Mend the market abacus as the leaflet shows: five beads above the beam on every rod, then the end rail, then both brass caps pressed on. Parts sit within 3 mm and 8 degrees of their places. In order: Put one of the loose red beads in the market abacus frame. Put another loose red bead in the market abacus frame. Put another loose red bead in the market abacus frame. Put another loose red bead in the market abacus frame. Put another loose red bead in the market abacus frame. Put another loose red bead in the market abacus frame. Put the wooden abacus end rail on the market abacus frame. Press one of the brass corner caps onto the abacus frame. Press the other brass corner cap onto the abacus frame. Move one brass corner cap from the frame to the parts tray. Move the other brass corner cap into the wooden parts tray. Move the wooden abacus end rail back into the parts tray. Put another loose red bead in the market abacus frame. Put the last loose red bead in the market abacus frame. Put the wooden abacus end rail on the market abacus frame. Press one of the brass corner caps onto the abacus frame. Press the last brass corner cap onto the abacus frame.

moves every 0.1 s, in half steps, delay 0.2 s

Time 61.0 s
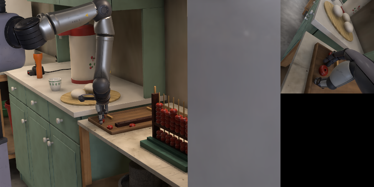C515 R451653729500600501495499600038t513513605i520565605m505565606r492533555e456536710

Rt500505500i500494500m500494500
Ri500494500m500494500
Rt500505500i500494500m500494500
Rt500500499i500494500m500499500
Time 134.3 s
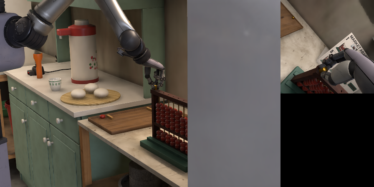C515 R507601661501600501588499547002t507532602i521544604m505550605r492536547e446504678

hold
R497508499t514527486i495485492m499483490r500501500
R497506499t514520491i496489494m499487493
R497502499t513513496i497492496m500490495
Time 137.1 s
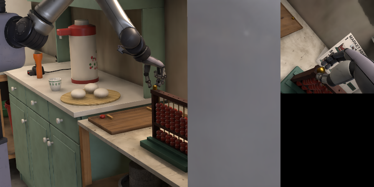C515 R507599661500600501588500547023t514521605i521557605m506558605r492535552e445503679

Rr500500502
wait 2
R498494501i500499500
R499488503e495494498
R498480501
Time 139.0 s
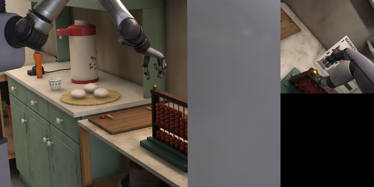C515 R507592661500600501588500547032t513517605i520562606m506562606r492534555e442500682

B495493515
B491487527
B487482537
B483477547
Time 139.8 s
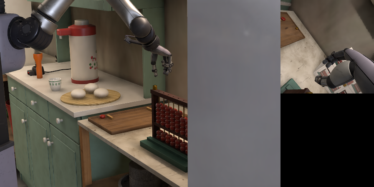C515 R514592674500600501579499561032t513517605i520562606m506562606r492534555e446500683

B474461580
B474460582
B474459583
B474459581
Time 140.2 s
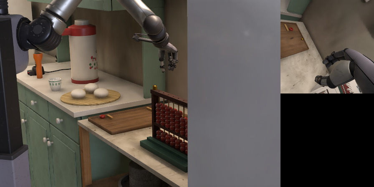C515 R521592693500600501563500577032t513517605i520562606m506562606r492534555e452500687

B474461579
B476464575
B478467569
B480470561
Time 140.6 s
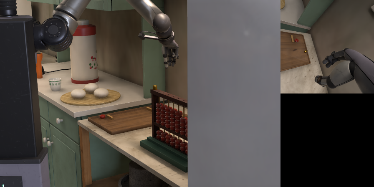C515 R523592714499600501544500590032t513517605i520562606m506562606r492534555e458500692

B482474553
B485479544
B489484534
B492489522
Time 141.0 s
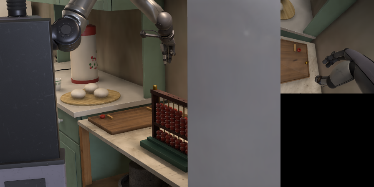C515 R521592729499600501528500596032t513517605i520562606m506562606r492534555e461500696

B496495511
hold
hold
hold
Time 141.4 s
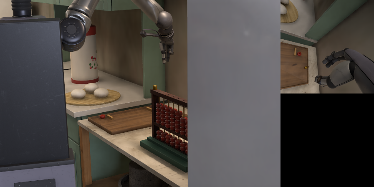C515 R520592734499600501522500598032t513517605i520562606m506562606r492534555e462500698

hold
hold
hold
hold
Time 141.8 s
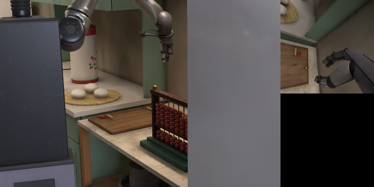C515 R520592734499600501522500597032t513517605i520562606m506562606r492534555e462500698

hold
R497502499
R497512499e503514501
R497524499e503528501
R497540499e501544502
R500552500e503554501
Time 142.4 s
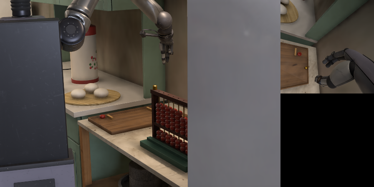C515 R520592734499600501522499597032t513517605i520562606m506562606r492534555e462500698

R500564500e507562501
R500568500e507564501
R497564499e504562500
R497560499e503560501
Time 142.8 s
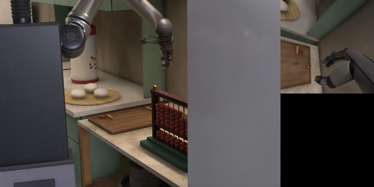C515 R520600734499600501522500597032t513517605i520562606m506562606r492534555e462508698

R497558499e503558501
R497554499e503556501
R497552499e500556500
R497552499e500556500
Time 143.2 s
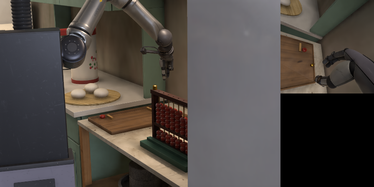C515 R520610734499600501522500598032t513517605i520562606m506562606r492534555e463517698

R497554499e500558500
R497556499e503560501
R500556500e503560501
R500554500e500558500
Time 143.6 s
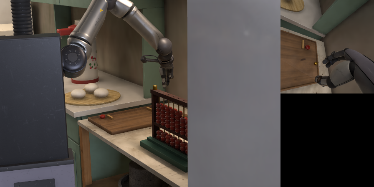C515 R520619734499600501522500597032t513517605i520562606m506562606r492534555e463526698

R500554500e500558500
R497556499e500558500
R497556499e500558500
R497554499e500558500
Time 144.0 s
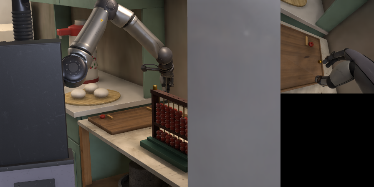C515 R520628734499600501522500597032t513517605i520562606m506562606r492534555e463535698

R497548499e497556499
R497536499e495548498
hold
hold
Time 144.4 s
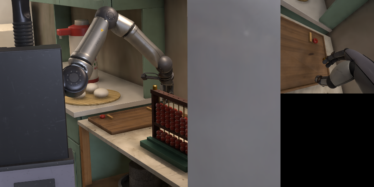C515 R520636734499600501522500597032t513517605i520562606m506562606r492534555e463544698

R498502501
hold
hold
hold
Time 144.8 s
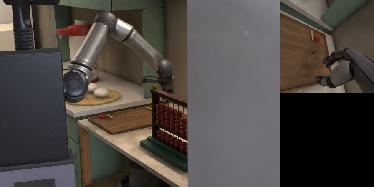C515 R520639734499600501522499597032t513517605i520562606m506562606r492534555e462547698

hold
R500500500500498500500t499501500i500499500m500499500
R502500504500494500500
R502500508500490500500
R504500512500484500500
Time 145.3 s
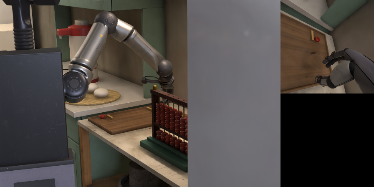C515 R520639734499600501522500598031t513517605i520561606m506562606r492534555e462548698

R505500518500478500500
R508502523500472500500
R510502527500468500500
R511502528500466500500
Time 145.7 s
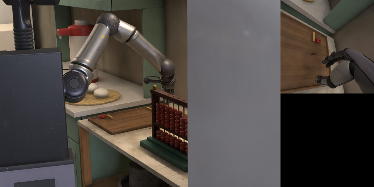C515 R521639736499600501513500599030t512518605i520561606m506561606r492534555e464549699

R511500530500464500500
R511502530500464500500
R513502529500464500500
R513502529502464499500
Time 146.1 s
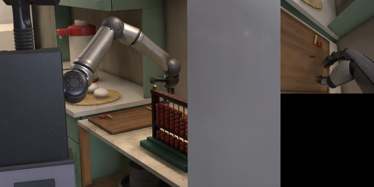C515 R523640741499600500495500600030t512518605i520561606m506561606r492534555e468553700

R511502530502462499500
R511502530502462499500
R511504530500462500500
R511506530500462500500
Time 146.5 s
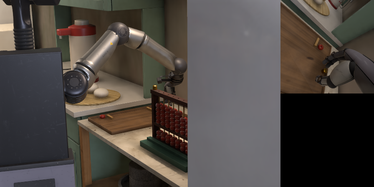C515 R525640746499600500475499597030t512518605i520561606m506561606r492534555e473558702

R513508529500464500500
R513508529500464500500
R514510526500464500500
R515512524500464500500
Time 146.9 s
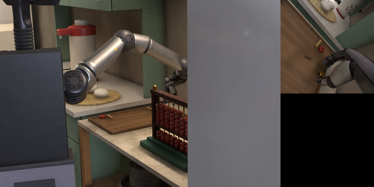C515 R527641751499600500455500590030t512518605i520561606m506561606r492534555e478566704

R514516522502468499500
R512516518502472499500
R509516513
R507512510
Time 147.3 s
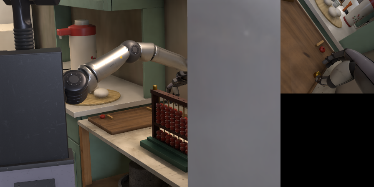C515 R530644755499600500439500579030t512518605i520561606m506561606r492534555e483576705

R506510506
R505508504
hold
hold
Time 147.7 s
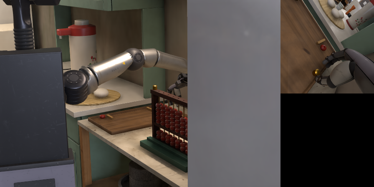C515 R531646757499600500435499576030t512518605i520561606m506561606r492534555e486584705

hold
hold
R496502500500498500500t500501500i500499500m500499500
R496504500t501504499i500498499m500498499r500500499
R495508498500496500500t500503500i500497500m500497500r500500501
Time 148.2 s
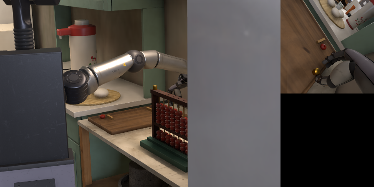C515 R531647757499600500435499576030t512518605i520561606m506561606r492534555e487586705

R496512497500494500500t500503500i500498500m500498500r500500499
R496516497500494500500m500499500r500500499
R498518496500494500500t500499500r500500501
R498520496t500499500r500500501
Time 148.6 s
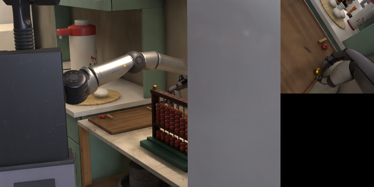C515 R531648757499600500433499574024t513521605i520558605m506558605r492534555e487587705

R498520496
R499516498
R497510499
R497506499
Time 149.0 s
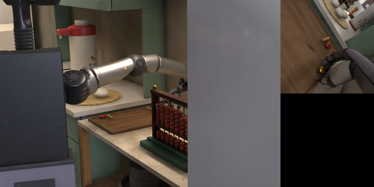C515 R531652757499600500432499573025t513520605i520558605m506558605r492534556e488591705

hold
hold
Rt499500500
hold
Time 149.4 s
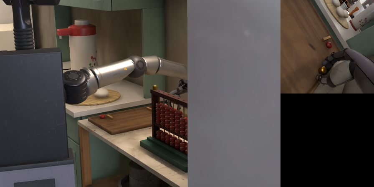C515 R531653757499600500432499573025t513521604i520558605m506558605r492534556e488592705

hold
Rt499505500i500495500m500495500
hold
Rt499505500i500495500m500495500
Rt499505500i500495500m500495500
Rt500504500i500495500m500495500
Rt500505500i500495500m500495500
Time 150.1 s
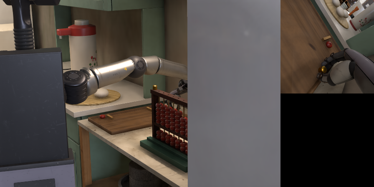C515 R531653757499600500432499573016t513525605i520554605m506554605r492534556e488592705

Rt500501500i500499500m500499500
Rt500507498i499497499m499497499r500500499
Rt501512496i499495498m499495497r500500497
Rt501515494i499493497m499493496
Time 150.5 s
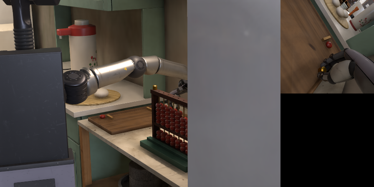C515 R531653757499600500432499573010t513527605i520550606m506551606r492534556e488592705

hold
Rt502514495i499492497m500491496r500500498
Rt502513496r500500498
Rr500500498
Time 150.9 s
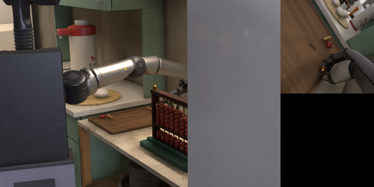C515 R531653757499600500432499573007t512530604i520549605m505551605r492534553e488592705

R497494499t502509498i498494499m500494498r500500498
R497488499i498495499r500500498e504490495
R497474499r500500498e503478496
R497460499t502510497r500501498e503462496
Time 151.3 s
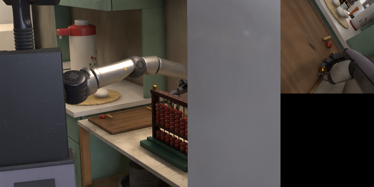C515 R531653757499600500432499573007t512529604i521549605m505550605r492534551e488592705

R498446496e501450497
R496434497e501438497
R496424497e499434498
R497434499r500501499e500442500
